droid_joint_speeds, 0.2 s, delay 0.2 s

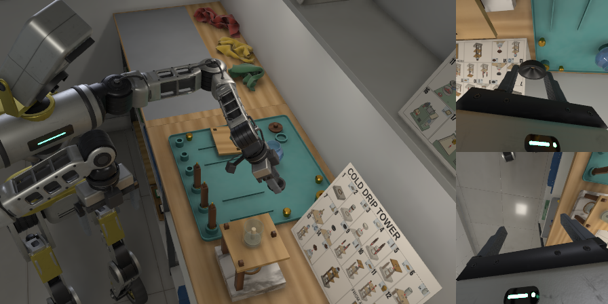R joints 105 11 -75 86 -76 109 -101, 403 4 361, 0 0 -100, 0 100 0, 110. L joints 75 80 -76 105 58 -83 78, 453 492 196, 31 39 -86, -78 63 0, 53. Torso joints 437. Base. Camera 1059 -234 1205, -54 48 -69, 63 77 4

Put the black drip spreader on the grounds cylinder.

[0.00, 0.00, 0.00, 0.00, 0.00, 0.00, 0.00, 0.00, 0.13, -0.49, 0.14, -0.05, 0.06, -0.20, -0.24, 0.57, 0.000, 0.000, 0.000, 0.00]
